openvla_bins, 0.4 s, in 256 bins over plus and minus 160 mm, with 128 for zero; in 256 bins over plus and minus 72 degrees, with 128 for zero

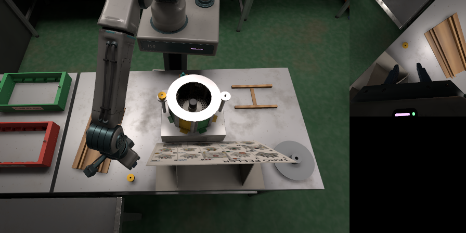R -158 143 695, 3 42 91, -80 -53 27, 48. Base. Camera 848, -3 -43 -90

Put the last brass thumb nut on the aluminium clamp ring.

117 177 173 126 113 96 111 128 128 128
